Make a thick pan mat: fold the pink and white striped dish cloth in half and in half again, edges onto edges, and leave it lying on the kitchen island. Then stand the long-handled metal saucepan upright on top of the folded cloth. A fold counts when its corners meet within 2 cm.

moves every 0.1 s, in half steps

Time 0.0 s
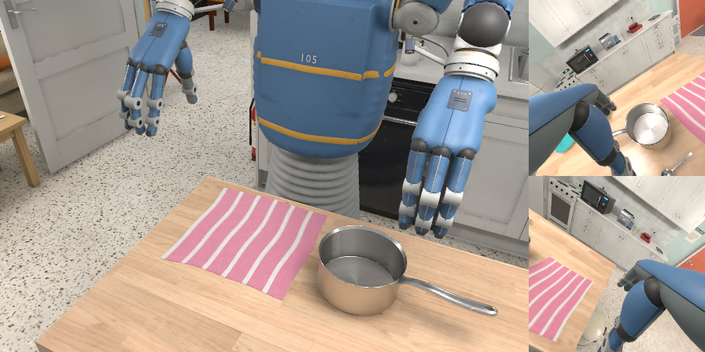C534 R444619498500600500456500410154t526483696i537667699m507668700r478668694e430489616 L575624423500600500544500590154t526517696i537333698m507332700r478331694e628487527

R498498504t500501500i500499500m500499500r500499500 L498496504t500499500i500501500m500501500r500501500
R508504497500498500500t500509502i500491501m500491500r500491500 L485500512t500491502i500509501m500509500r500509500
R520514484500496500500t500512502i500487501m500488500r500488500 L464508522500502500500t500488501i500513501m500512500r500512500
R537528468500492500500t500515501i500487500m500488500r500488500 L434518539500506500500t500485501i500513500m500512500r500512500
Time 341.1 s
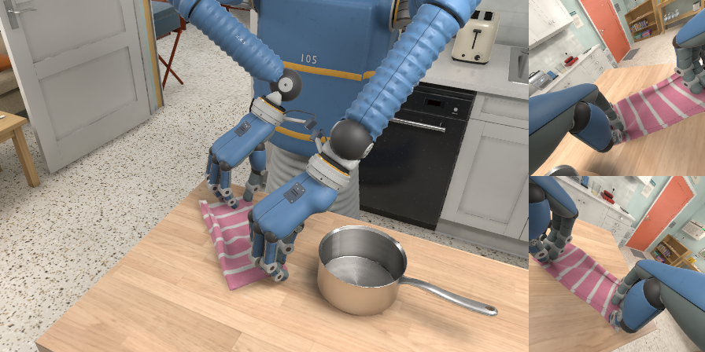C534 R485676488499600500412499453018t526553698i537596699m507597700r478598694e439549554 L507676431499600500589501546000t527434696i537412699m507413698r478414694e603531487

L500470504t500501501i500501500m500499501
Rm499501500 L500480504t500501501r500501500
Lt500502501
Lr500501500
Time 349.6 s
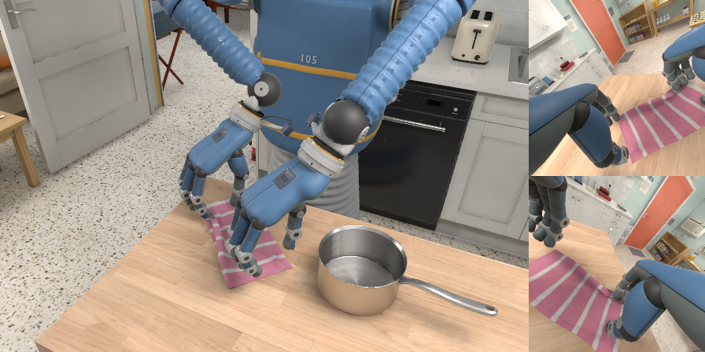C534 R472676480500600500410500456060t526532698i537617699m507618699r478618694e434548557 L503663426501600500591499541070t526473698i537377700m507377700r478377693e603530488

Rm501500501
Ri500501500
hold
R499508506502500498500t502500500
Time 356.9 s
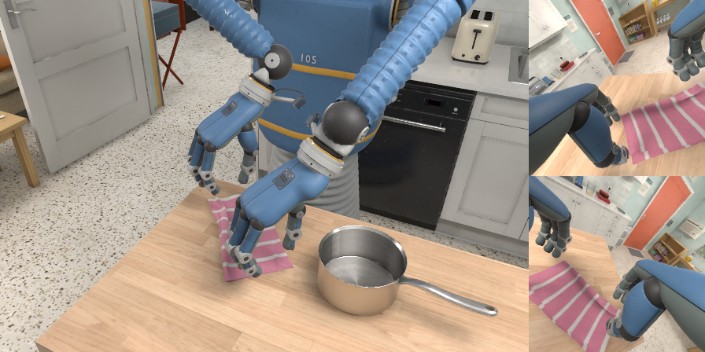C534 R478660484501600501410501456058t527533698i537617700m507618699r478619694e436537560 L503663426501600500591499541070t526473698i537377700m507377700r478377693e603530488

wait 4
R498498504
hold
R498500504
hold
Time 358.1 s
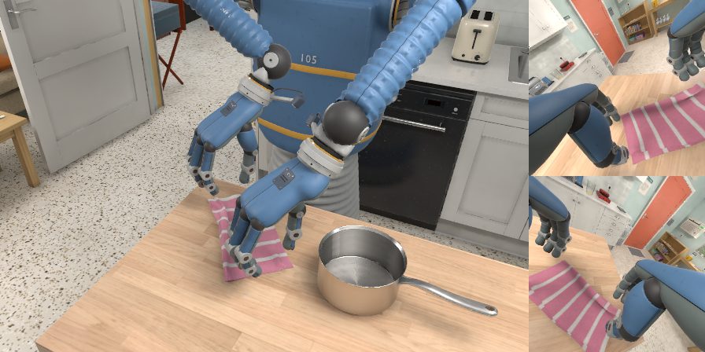C534 R478661484501600501410501456061t527532698i537618700m507618700r478619694e435537560 L503663426501600500592499540071t526473698i537377700m507377700r478376693e603530488

R500518516500508500500 L465510510500512500500i500496500
R500526520498510502500e505528485 L455514511500516500500
R500530522498510502500 L451516513500516500500
R502532524498510502500 L451518513500516500500
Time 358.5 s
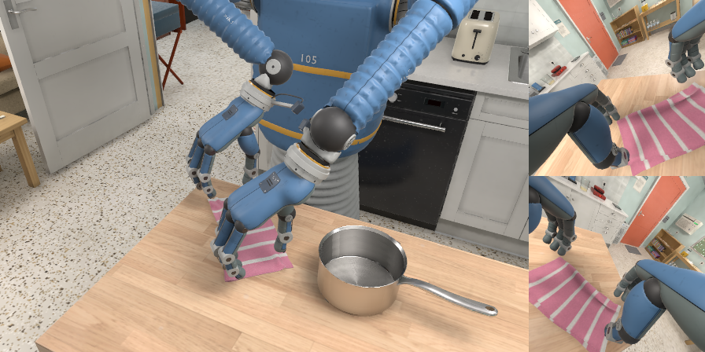C534 R478665487501600500408501461076t526524698i537625700m507626700r478626694e436539559 L496666427502600501595498532079t526478698i537373700m507373700r478372693e600535486

R502532520500508500500 L457522513500514500500
R503534514500506500500 L467528511498512502500
R505534510 L487536511498508502500
R507534505 L505538512
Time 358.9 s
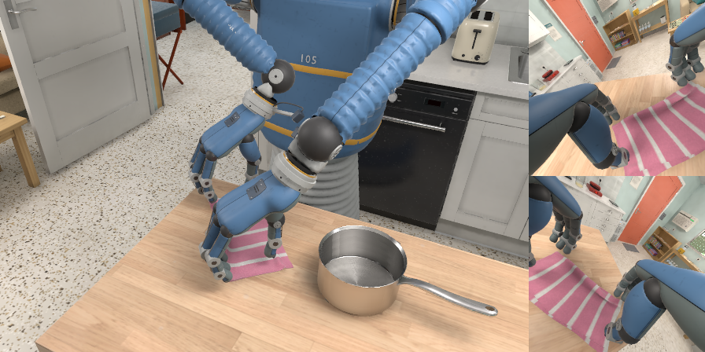C534 R479671489500600500407500464076t526524698i537625700m507626700r478626694e438542557 L491671428502600501597498526079t526478698i537373700m507373700r478372693e597542484

R507528505 L517532510
R507522505e503530488 L519520510
R505512506 L515510508
L509502507
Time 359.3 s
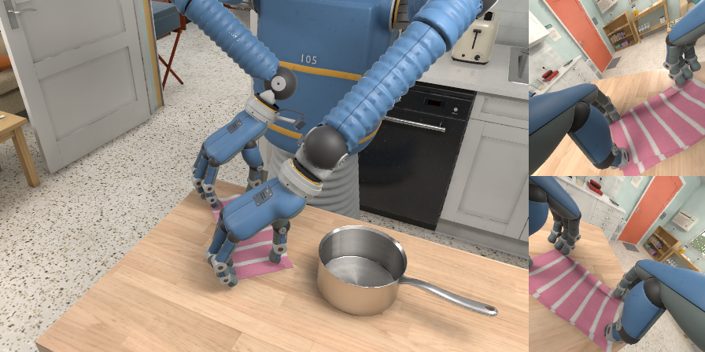C534 R480675489500600500407500464076t526524698i537625700m507626700r478626694e439545555 L494675429501600500597499526079t526478698i537373700m507373700r478372693e600544482

hold
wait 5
R500496502
hold
hold
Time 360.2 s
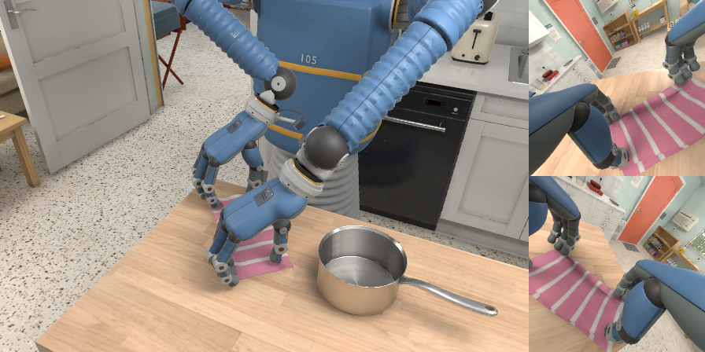C534 R480675489500600500407500464076t526524698i537625700m507626700r478626694e439545555 L494675429501600501597499526079t526478698i537373700m507373700r478372693e600544482

R500498504
R500500504 L498500502
R500502504 L498502502
R498504502 L498506504
R498506502 L498506504
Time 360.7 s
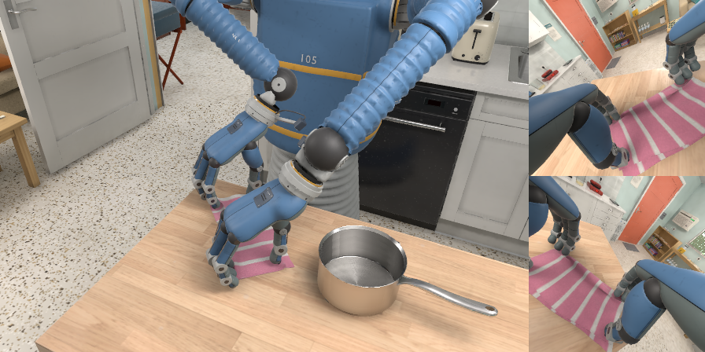C534 R480676489500600500407500464076t526524698i537625700m507626700r478626694e439546555 L494676429501600501597499526079t526478698i537373700m507373700r478372693e600545482

R498506502 L500504504
R500506504 L500506504
R500506504 L500504504m500499500
R500508504
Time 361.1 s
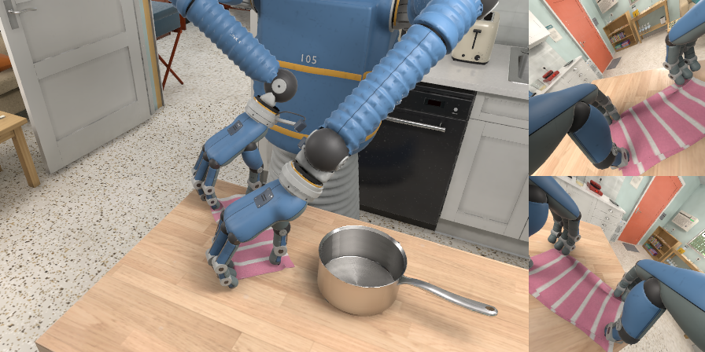C534 R480676489500600500407500464076t526524698i537625700m507626700r478626694e440546555 L494676429500600500597500526079t526478698i537373700m507374699r478372693e600545482

hold
Ri500500499 Lm500498501
hold
Lt501499500
Li499499500
Rm499501500
L502502504500500500500m499497501
hold
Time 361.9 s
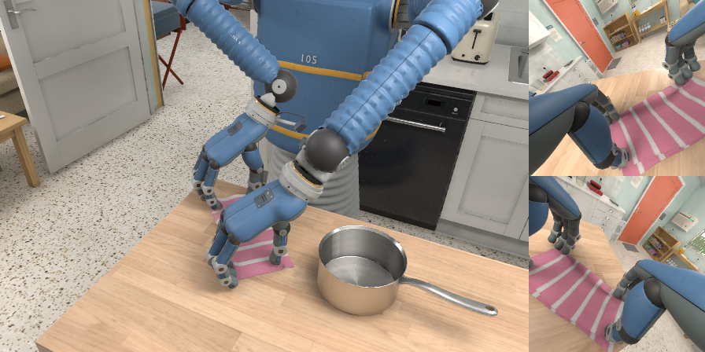C534 R480676489500600500407500464076t526524698i537625699m507626699r478626694e440546554 L494676429500600500597500526079t526478698i536373700m507373699r478372693e600545482

Ri500500501m500501501 L502504504500500502500t500499501
Li501500500m500498501
hold
Ri500501500 L501504506
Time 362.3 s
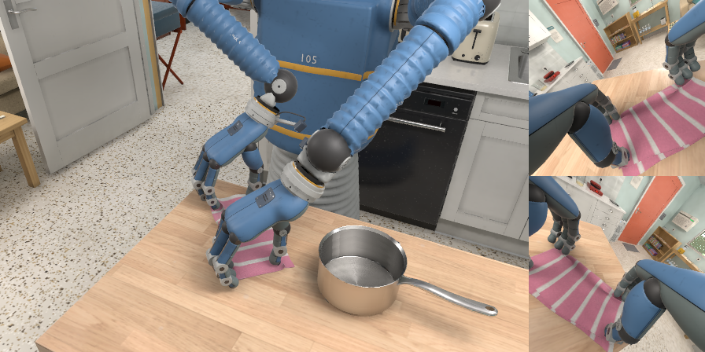C534 R480676489500600500407500464076t526524698i537625700m507626699r478626694e440546555 L494676429499600500597501526079t527477699i537373700m507372700r478372693e601546482

hold
hold
Lt499509499
Lt499511499
Rm501502501
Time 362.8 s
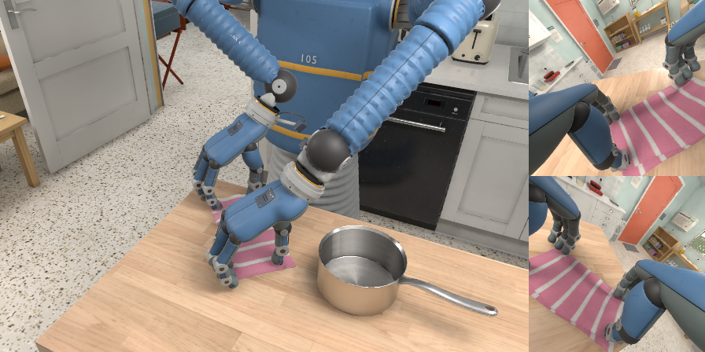C534 R480676489500600500407500464076t526524698i537626700m507626699r478626694e440546555 L494676429499600500597501526086t526484698i537373700m507372700r478372693e601546482

Ri501501500
Rt501501500
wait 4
Rt499488500
hold
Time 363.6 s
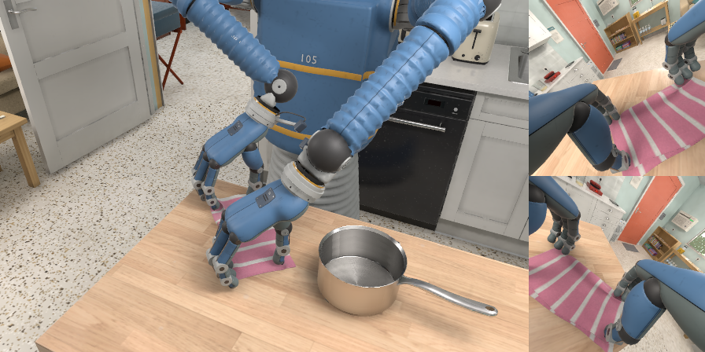C534 R480676489500600500407500464082t526519698i538626700m508626699r478626694e440546554 L494676429499600500597501526088t525486698i537373700m507372700r478372693e601546482

hold
hold
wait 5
R500486504 L500482504
R500464500 L502462504
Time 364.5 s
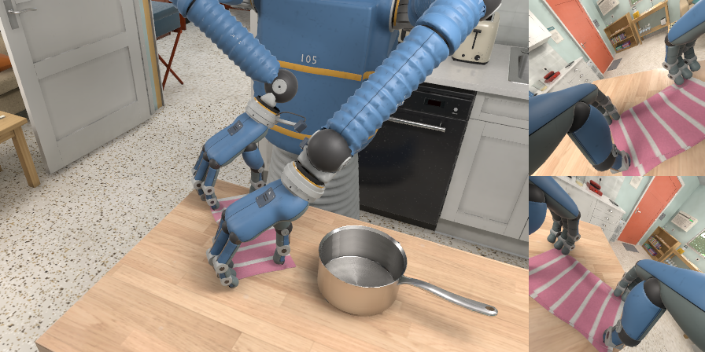C534 R480676489500600500407500464087t525513698i538626700m508626700r478626694e440546554 L494676429499600500597501526089t525487698i537373700m507372700r478372693e601546482

R500440482500502498500e495480509 L509434493500506498500
R498426458500504498500m499501501e503480506 L516412482500512498500
R497428434500508500500e515494494 L529406467500520498500
R497446430500508500500 L530420463502520500500
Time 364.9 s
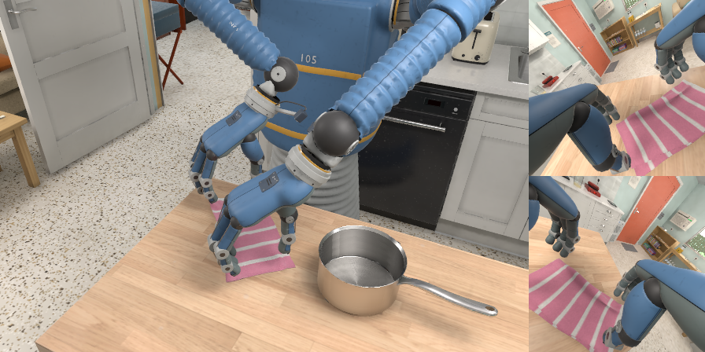C534 R480666482500600500406500467089t525512698i538626700m507628701r478626694e440542556 L497664426500600499598500519090t525488698i537373700m507371700r478372693e605541483

R499468448 L525452471502516500500
Ri499500500
hold
L498494504
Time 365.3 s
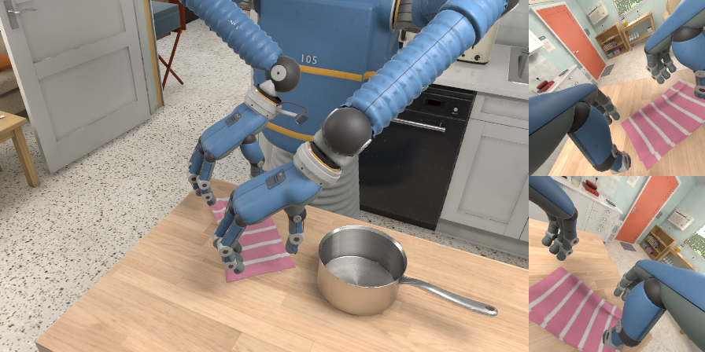C534 R480663477500600501405500468089t525512698i537626700m507628701r478626694e442542555 L499660423499600500599500514090t525488698i537373700m507371700r478372693e609543482

hold
hold
R500498502500500500500
hold
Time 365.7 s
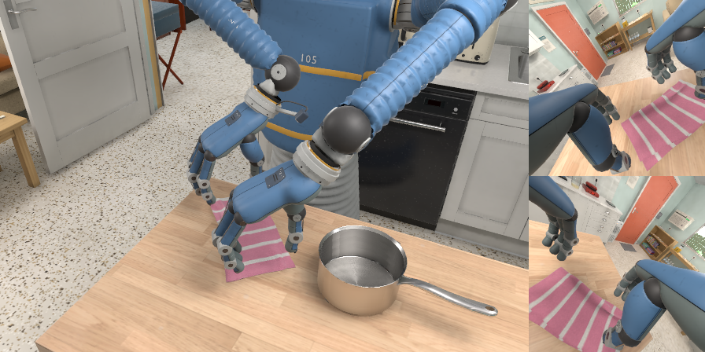C534 R480663477500600500405500468089t525512698i537626700m507628701r478626694e442542555 L499660423500600500599500514090t525488698i537373700m507371700r478372693e609543482

hold
R499498486500502500500t501503500m500499499r500501500 L507486493500502500500t501495500i500502500m500503499r500501500
R501498468500504500500t501507500 L516474480t501487500i500510500m500511499r500510500
R502500439500508500500 L528460461500506500500t501485501i500512500m500513500r500512500
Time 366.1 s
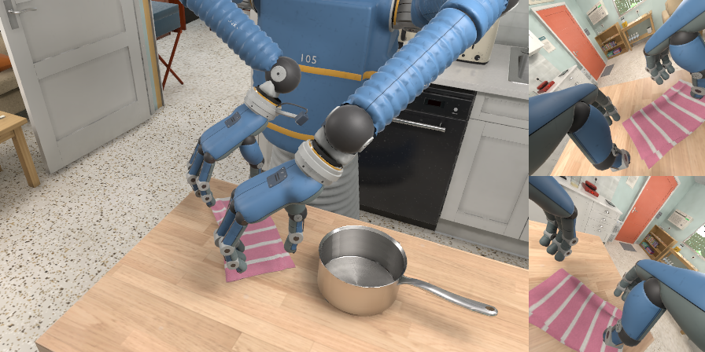C534 R480663474500600500405500469084t526516698i537626700m507627700r478627694e444542554 L500658421500600500599500513075t526479698i537379700m507378699r478378694e610543482

R504500421500510500500t501506500e547550465 L535452448500506500500t500487500i500512500m500512500r500512500
R505502411498510500500t500502500e552558462 L540448440500508500500t500489500i500505500m500505500r500505500
R503500411498510500500t500505500i500498500m500499499e555560464 L540446440500508500500t500490500i500503500m500504500r500504500
R502500425496508500500t500503500i500501500m500500499e551554469 L535452450t500499500i500503500r500502500
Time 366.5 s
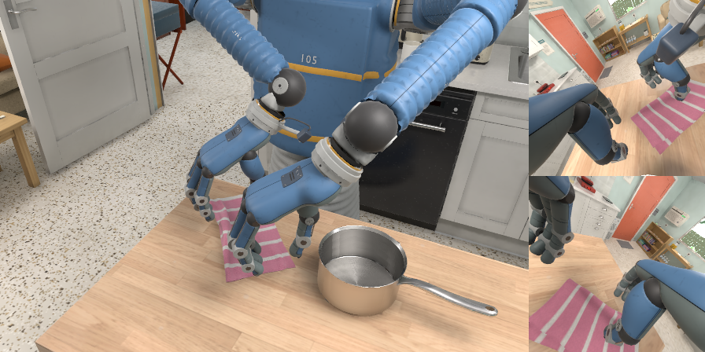C534 R480664460500600502403501475079t526522698i537626700m507626699r478627694e451549549 L506651411499600500600501508052t527465698i537387700m507387700r478387693e612546481

R502498443494508501500i500501500 L526460463498504498500t501490498i500509498m500506499
R501498468494504501500m500501500 L514474480t500498500i500501500m500501500
Lt500489498i500504499m500502499
L500492500500500498500t499502501i500496501m500498501
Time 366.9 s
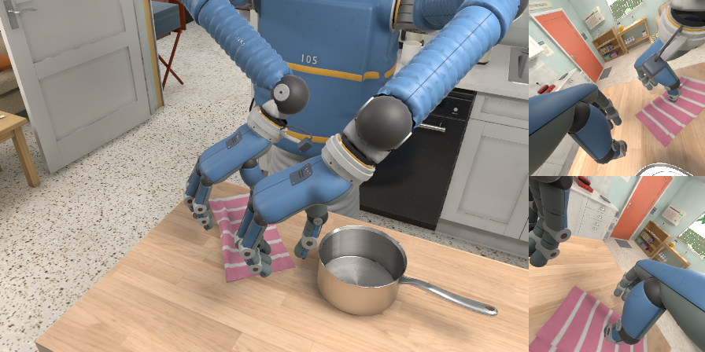C534 R481664454500600502403501478079t527522698i537627700m507627699r478627694e456553546 L509647407500600500600500507043t527460697i537392699m507390699r478387693e613547480

hold
hold
Lm500499500
Li500499500
R500498500
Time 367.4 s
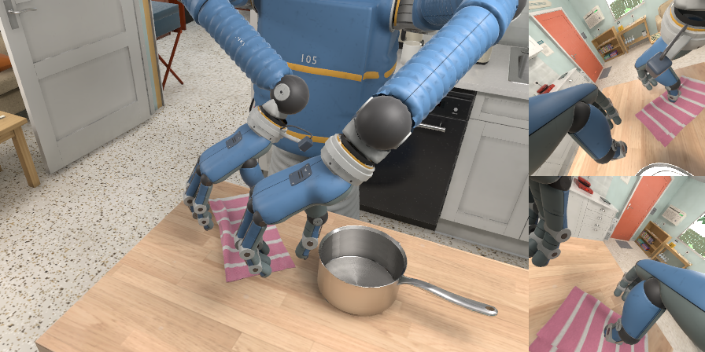C534 R481664454500600500403500477079t527522698i537627700m507627699r478627694e456553547 L509647407500600500600500507048t526462698i537389700m507388700r478387693e612547480

R502504496 L500496504
R505510489
R508516483500498500500
R512520479500496500500
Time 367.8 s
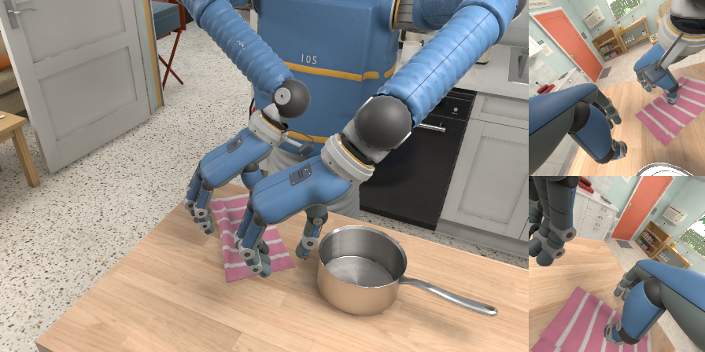C534 R482666452500600501403500477079t527522698i537627700m507627699r478627694e458554546 L509647407500600500600500507048t526462698i537388700m507388700r478387693e612547480

R512522477498496500500
R512522477498496500500
R512524477
R512524483498496500500
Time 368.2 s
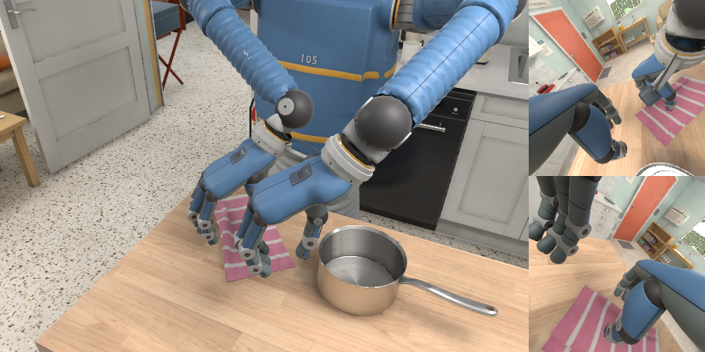C534 R484671447500600501403500475079t527522698i537627700m507627699r478627694e462559544 L509647407500600500600500507048t526462698i537388700m507388700r478387693e612547480

R515524490
R520520500
R527514509e519532492
R532506513
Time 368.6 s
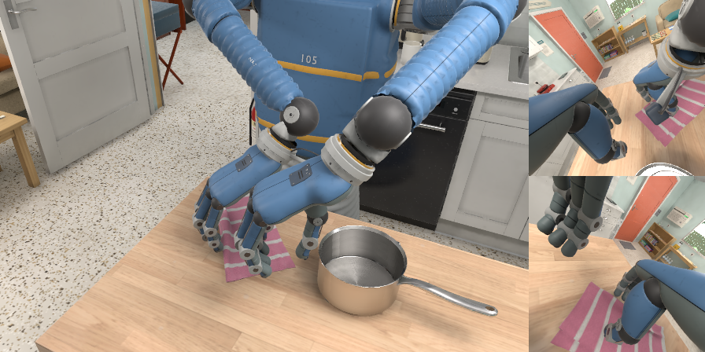C534 R486674446500600501403500474079t527522698i537627700m507627699r478627694e465562543 L509647407500600500600500507048t526462698i537388700m507388700r478387693e612547480

R536502516
R534502515
R528502513
R519500510
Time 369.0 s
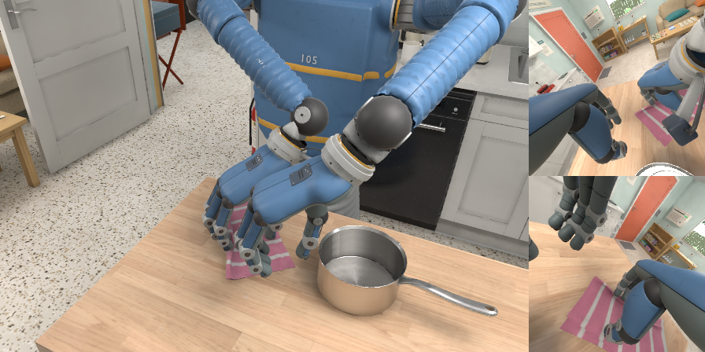C534 R492675448500600500403500474079t527522698i537627700m507627699r478627694e467562542 L509647407500600500600500507048t526462698i537388700m507388700r478387693e612547480

hold
hold
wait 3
R498498504
R498500504
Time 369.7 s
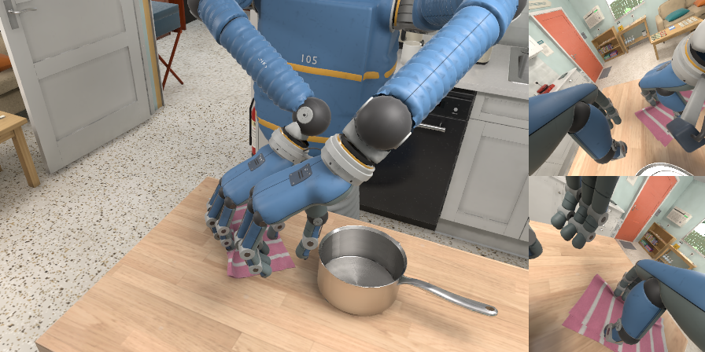C534 R493675449500600500403500474079t527522698i537627700m507627699r478627694e468562542 L509647407500600500600500507048t526462698i537388700m507388700r478387693e612547480

R498502504
R498504504
R500506504
hold
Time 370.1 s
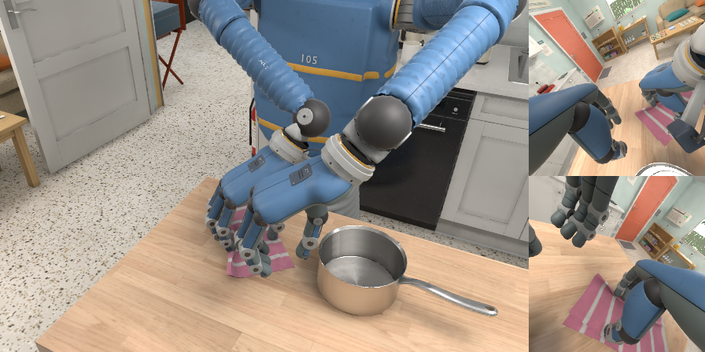C534 R493676449500600500403500474078t527523698i537627700m507627699r478627694e468563542 L509647407500600500600500507048t526462698i537388700m507388700r478387693e612547480

Rm500500501
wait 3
Rm501501500
R498500504
hold
R498502504i501500500
hold
R500504504
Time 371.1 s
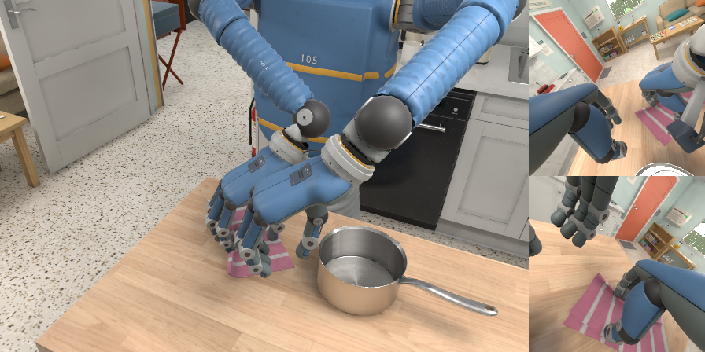C534 R493676449500600500403500474078t526523698i538627700m508627699r478627694e468563542 L509647407500600500600500507048t526462698i537388700m507388700r478387693e612547480

Rm499501501
Rt500501500
hold
R498504504
Ri499499499
hold
Ri499500500
Ri500501501m500502500
Rt498485500
hold
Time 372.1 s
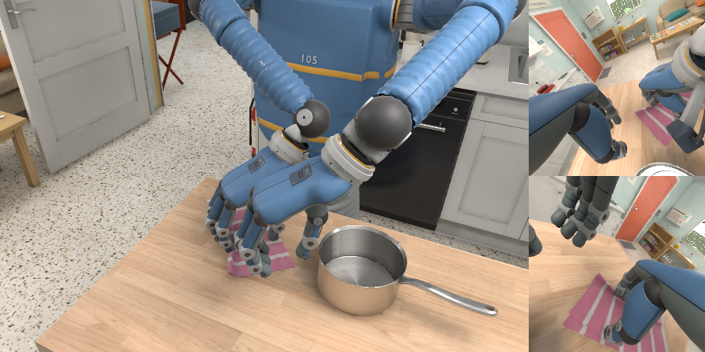C534 R493676448500600500403500474084t525517698i537627700m507627699r478627694e468563542 L509647407500600500600500507048t526462698i537388700m507388700r478387693e612547480

hold
hold
Rt500498500
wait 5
Rt499491500
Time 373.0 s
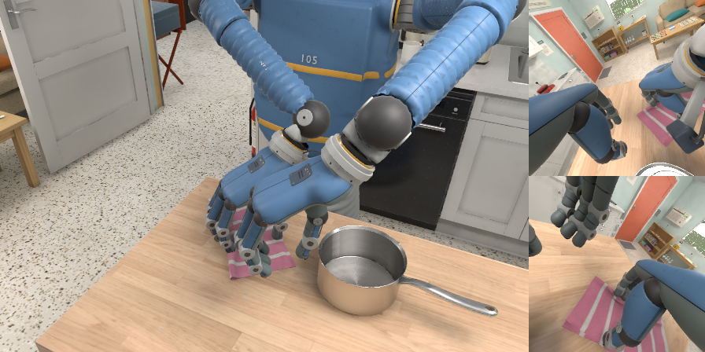C534 R493676448500600500403500474092t524509698i537627700m507626699r478627694e468563542 L509647407500600500600500507048t526462698i537388700m507388700r478387693e612547480

hold
hold
hold
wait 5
R500486504
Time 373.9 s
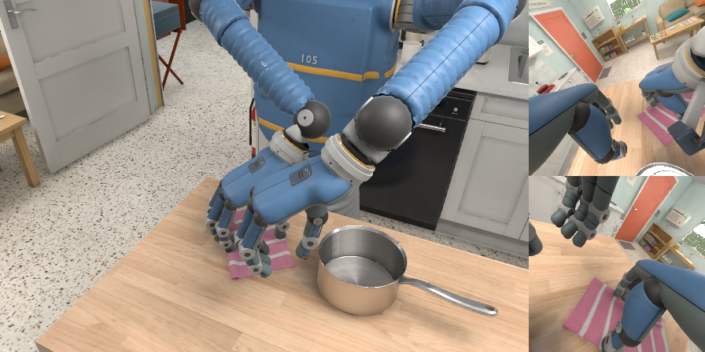C534 R493676448499600500403499474100t523501698i537627700m507627699r478627694e469563542 L509647407500600500600500507048t526462698i537388700m507388700r478387693e612547480

R500466504
R500440504
R498420504e498472504
R499422506
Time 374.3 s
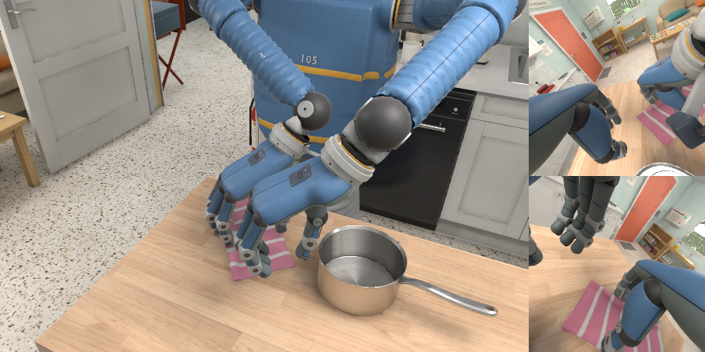C534 R493670448500600500403500474101t523501698i537627700m507628700r478627694e468558543 L509647407500600500600500507048t526462698i537388700m507388700r478387693e612547480

R498440504
hold
R500486502500500500500
hold
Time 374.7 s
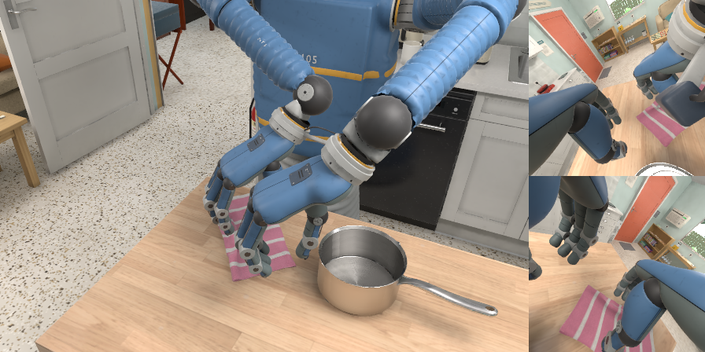C534 R493663449500600500403500474101t523501698i537627700m507628700r478627694e467555544 L509647407500600500600500507048t526462698i537388700m507388700r478387693e612547480

hold
hold
R497492506500492500500t503504500i500494500m500494500r500494500 L499496506
R495488509500482500500t503511500i500488500m500488500r500488500 L499496508
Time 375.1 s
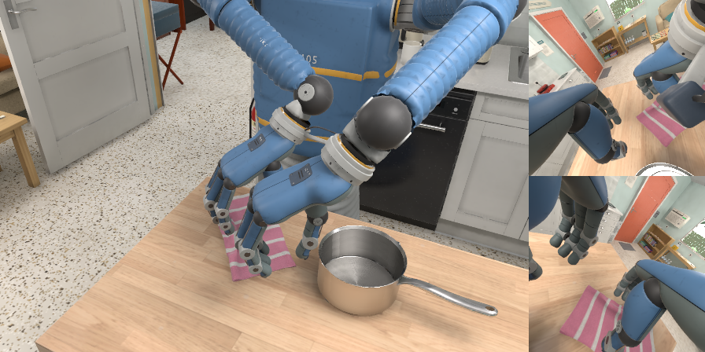C534 R493663449500600500404500474099t524502698i537625700m507627700r478626694e467554544 L509647407500600500600500507048t526462698i537388700m507388700r478387693e612547480

R491484511500470500500t503511500i500487500m500488500r500488500 L497496508
R489480513500462500500t501512500i500494500m500495500r500495500 L495494511
R488478515500456500500t501513500i500496500m500495500r500496500e442476520 L493494511500498500500
R488476517500454498500t500513500 L493494513
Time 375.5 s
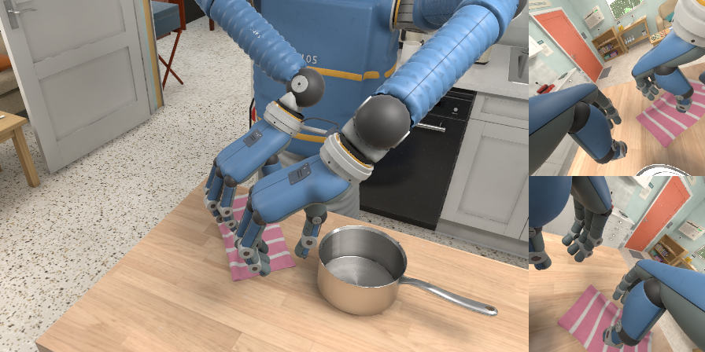C534 R492661450499600500410499456071t526517698i537614700m507615700r478615694e460548547 L509647408500600500600500507048t526462698i537388700m507388700r478387693e612546481

R488476517500454498500t500513500 L495496515498494500500
R488474515502454498500t500514500 L498496520498490500500
R483474512502454498500t500502500 L503498532498480500500
R479472508500454498500t500507499i500496499m500497499e433490529 L507498544500470500500
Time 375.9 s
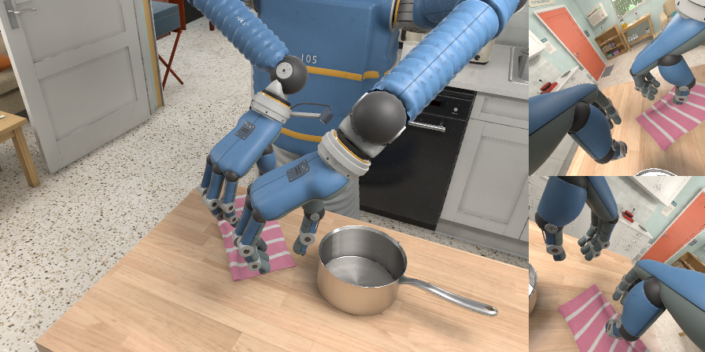C534 R490657452500600500425499434054t527532698i537612700m507612700r478612694e450542552 L508647410500600500599500512048t526462698i537388700m507388700r478387693e614543482

R477474506500456498500t500504500i501500500m500499500e429500530 L512498553500464500500
R474474505500456498500t500507499i500498499m500499499 L512498559502460500500
R472472503500456498500t501513498i500494499m500497499 L514498561502460500500
R472472503500454498500t500502500i500502500m500501500 L514500561502458500500
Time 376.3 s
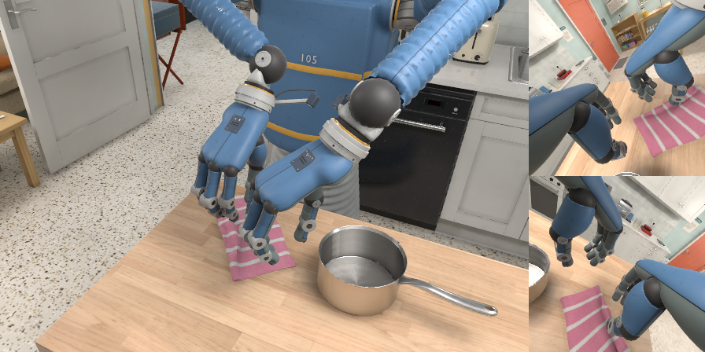C534 R487654452500600500441500419047t527537697i537609699m507610699r478612694e438539558 L510647417499600500595501531048t526462698i537388700m507388700r478387693e616529488

R472472503498454496500i500504501m500502501 L516502559502458500500
R474474505498454496500 L516500559502458500500
R474476505498454496500e433516535 L514500559502460498500
R475478507498456498500e437522533 L510500561502460498500
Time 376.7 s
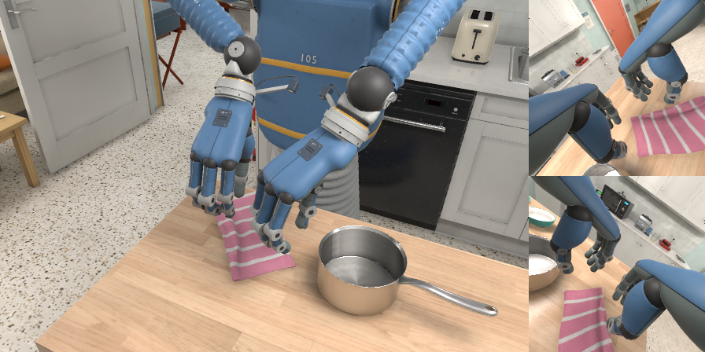C534 R482650452501600500467500406047t527539698i537612700m507612699r478612694e428538564 L512648427497600501584502555048t526462698i537388700m507388700r478388693e610514497

R477484506498456498500 L505502566502460496500
R479492510500456498500 L499504568502458496500
R483500514500454496500 L494504573502458496500
R486504516500454496500 L490504573502458496500
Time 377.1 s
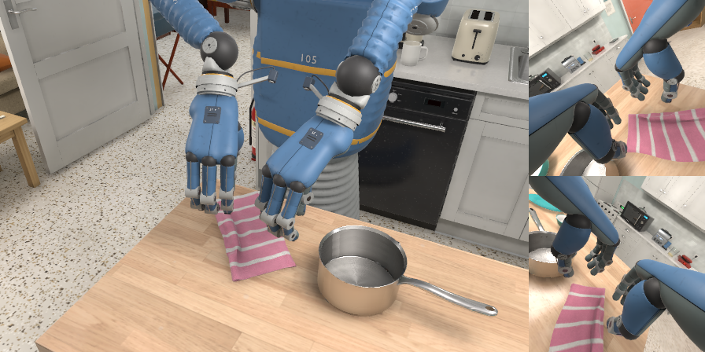C534 R479649453501600500492500400047t527539698i537612700m507612699r478612694e419540570 L513649437496600500568502573049t526462698i537388700m507388700r478388693e592501511

R486504516500454496500 L488506574502458496500
R486504516498456498500e455548517 L488506574502458496500
R485504514498456498500e457556515 L486508576504458496500
R487508513498456498500e459564512 L486510574502458496500
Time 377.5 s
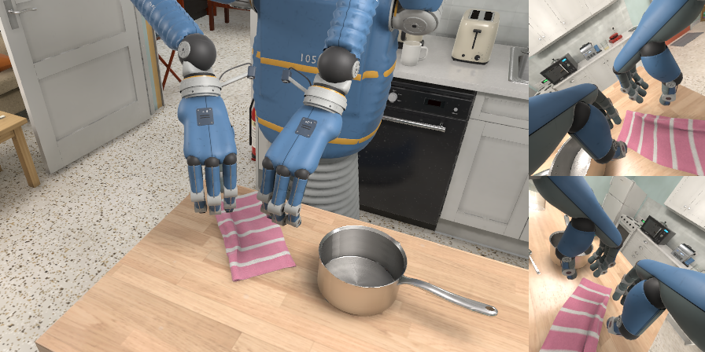C534 R477650455502600501517500401047t527539698i537612700m507612699r478612694e412545574 L512650448496600500549502587049t526462698i537388700m507388700r478387693e570495529

R492518515500454498500e464574506 L482518574502458496500
R495524515500456498500 L481528568502458496500
R499524512500466498500 L480526554502468498500e390540580
R501518508498478498500 L484522538502478498500e436532541
